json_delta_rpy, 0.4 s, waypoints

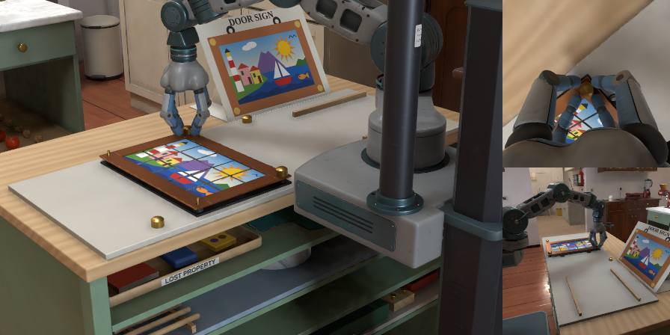R 659 60 850, 0 0 -100, -99 -10 0, 33, tips 0 -26 157, 26 0 157, 0 26 158, -26 0 157. Base. Camera -838 1086 1493, 72 -58 -38, -64 -77 -2

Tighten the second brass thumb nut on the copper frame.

{"arm": {"position": {"x": -0.1, "y": -0.1, "z": 0.0}, "rotation": {"roll": 0.0, "pitch": 0.0, "yaw": -1.1}, "grip": 0.14, "thumb": {"thumb_x": 0.0, "thumb_y": 4.0, "thumb_z": 0.0}, "index": {"index_x": -5.0, "index_y": 0.0, "index_z": 0.0}, "middle": {"middle_x": 0.0, "middle_y": -5.0, "middle_z": 0.0}, "ring": {"ring_x": 5.0, "ring_y": 0.0, "ring_z": 0.0}}}
